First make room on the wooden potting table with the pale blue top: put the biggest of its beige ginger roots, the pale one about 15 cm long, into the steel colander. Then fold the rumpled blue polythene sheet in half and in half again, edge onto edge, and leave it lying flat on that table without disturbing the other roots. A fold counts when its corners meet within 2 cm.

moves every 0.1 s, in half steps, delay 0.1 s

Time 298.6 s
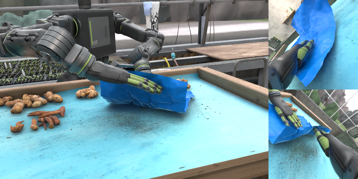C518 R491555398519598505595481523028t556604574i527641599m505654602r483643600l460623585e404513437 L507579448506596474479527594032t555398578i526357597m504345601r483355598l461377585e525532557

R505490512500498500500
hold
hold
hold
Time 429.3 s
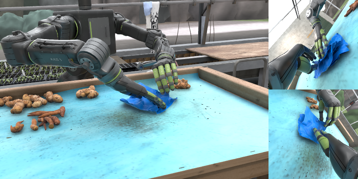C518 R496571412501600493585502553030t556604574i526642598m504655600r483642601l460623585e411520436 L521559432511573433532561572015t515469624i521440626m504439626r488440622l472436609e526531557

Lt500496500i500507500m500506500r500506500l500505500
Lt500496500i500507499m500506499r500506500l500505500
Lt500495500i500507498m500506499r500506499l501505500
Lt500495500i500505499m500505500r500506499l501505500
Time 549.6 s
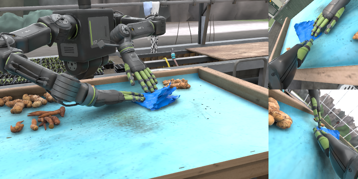C518 R484580433528593523575463556029t556604574i527642598m505654602r483643600l460623585e393521440 L495568475494599508440490580030t555396575i527356597m505347602r482355598l460377585e528514555

R498498504
R498490504498502504500
R498476504496502508500 Lm499501501
R496456502491504512500
R494442496491506514500r500502497
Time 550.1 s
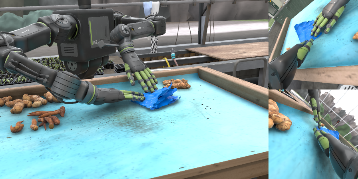C518 R484578433526594522576466556029t556604574i527642599m505654602r482643600l460623585e392519440 L495568475494599508440490580030t555396575i527356597m504347602r482355598l460377585e528514555

R497440480493506514500
R504444462495506514500
R511456449495504512500r500503497
R515472445498504508500
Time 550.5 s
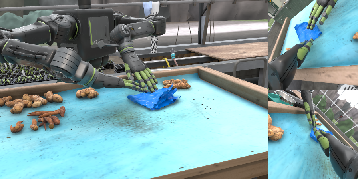C518 R483566428517597516581477554029t556604574i527641599m505654602r483642601l460623585e392516440 L495568475494599508440490580030t555396575i527356597m504347602r482355598l460377585e528514555

R517492453
R514508467r500502497e535508492
R511520485r500502497
R510522499
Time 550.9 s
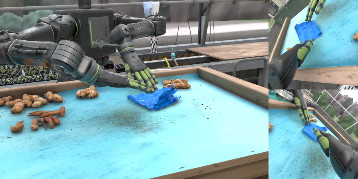C518 R487565417514598515583480553029t556604574i527641599m505654602r483644599l460623585e401519438 L495568475494599508440490580030t555396575i527356597m504347602r482355598l460377585e528514555

R510522509500500498500r500502497
R507522510500500496500
R507520510502500496500
R508520508502500494500r500502497
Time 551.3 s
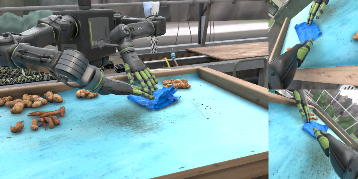C518 R489570418515598515582479553029t556604574i527641599m505654602r483643601l460623585e402521438 L495568475494599508440490580030t555396575i527356597m504347602r482355598l460377585e528514555

R508520506502500494500
R508518506502500494500
R506518508502500494500r499502497
R506518508504500492500 Lm500501501
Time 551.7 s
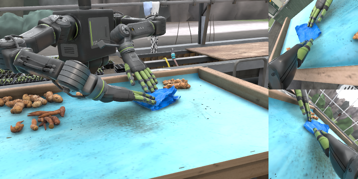C518 R491575419519597517582475552029t556604574i527641599m505654602r483642602l460623585e403523438 L495568475494599508440490580030t555396575i527356597m504347602r482355598l460377585e528514555

R506518506505500490500
R504518506505500488500
R504516506505500488500
R502514504502502492500
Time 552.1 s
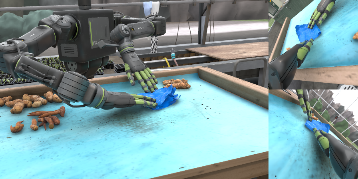C518 R492579420526594521579467551029t556604574i527642599m505654602r482642601l460623585e403526438 L495568475494599508440490580030t555396575i527356597m504347602r482355598l460377585e528514555

R502508504500500496500
R500504504500500500500r500503497
Lm501501502
hold
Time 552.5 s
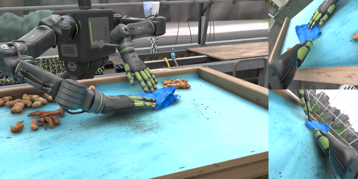C518 R493580420531592522578462550029t556604574i527642599m505654601r483643600l460623585e403527439 L495568475494599508440490580030t555396575i527356597m504347602r482355598l460377585e528514555

Rr500502497
Rr500502497
Lm500501501
hold
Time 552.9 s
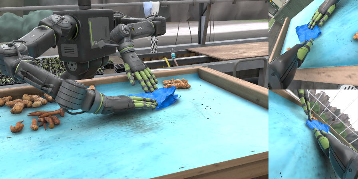C518 R493580420531592522578462550029t556604574i527642598m505654601r483644599l460623585e403527439 L495568475494599508440490580030t555396575i527356597m505347602r482355598l460377585e528514555

Lm500501500
hold
hold
hold
L498488504
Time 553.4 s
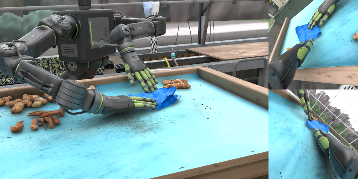C518 R493580420531592522578462550029t556604574i527642598m505654601r483644599l460623585e403527439 L495568475494599508440490580030t555396575i527356597m504347601r482355598l460377585e528514555

L498474504
L500454504500502500500
L504444504500504498500m500499500
L518454499498516494500e508466508
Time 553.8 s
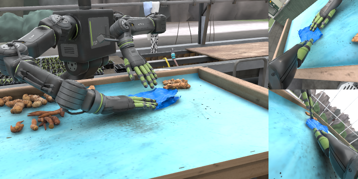C518 R493581420531592522578462550029t556604574i527642598m505654601r483644599l460623585e403527439 L495562475494599509441489580030t555396575i527356597m504347602r482355598l460377585e528512555

Re504498498 L532470494498528492500e513476515
L543482490499532490500m500500499
L545486489499534490500m500501500
L545490491499534488500
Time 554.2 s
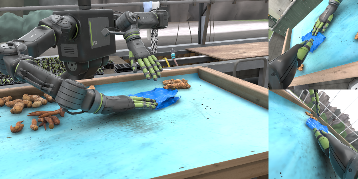C518 R493581420531593522578462550029t556604574i527642598m505654601r483644598l460623585e403527438 L502556473502600508458493590030t555396575i527356597m504347602r482355598l460377585e531507558

L543488489497534488500
L541494480497534490500
L540500474497534490500
L540502472497534490500
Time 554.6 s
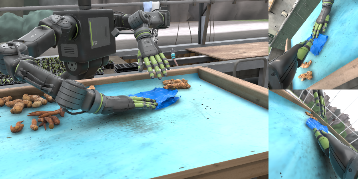C518 R493581420531592522578462550029t556604574i527642598m505654601r483645598l460623585e403527439 L512555469512599505482497598030t555396575i527356597m504347602r482355598l460377585e534507562

L540500470497534490500
L540504470496532492500
L536510474496530492500
L525522483498520494500
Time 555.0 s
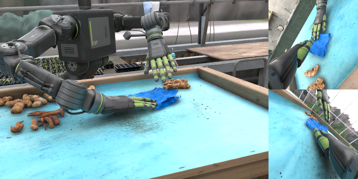C518 R493581420531592522578462550029t556604574i527642598m505654601r483645598l460623585e403527439 L521556462519598500506499600030t555396575i527356597m504347602r482355598l460377585e533509561

L514532493
L510536501e496516496
L510530505
L512526507
